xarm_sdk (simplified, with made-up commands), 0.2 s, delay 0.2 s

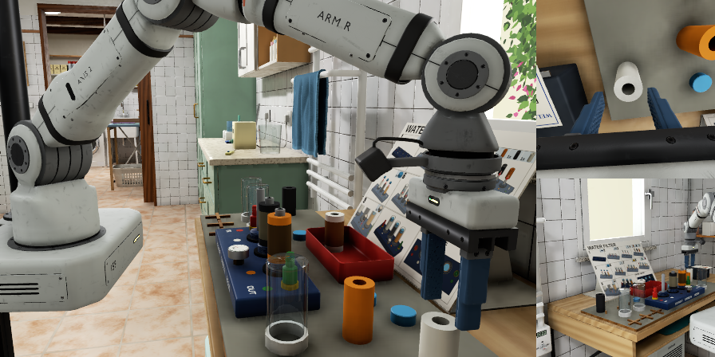R 623 -378 111, 0 0 -100, -12 99 0, 53. Base. Camera 422 -761 309, 4 98 -18, 100 -4 0
arm.set_servo_cartesian([622.7, -377.7, 110.8, 179.9, 0.0, -173.4])
arm.set_gripper_position(408)
base.move(0.0, 0.0, 0.0)

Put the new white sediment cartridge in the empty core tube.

arm.set_servo_cartesian([618.0, -372.9, 73.2, 179.9, 0.0, -173.4])
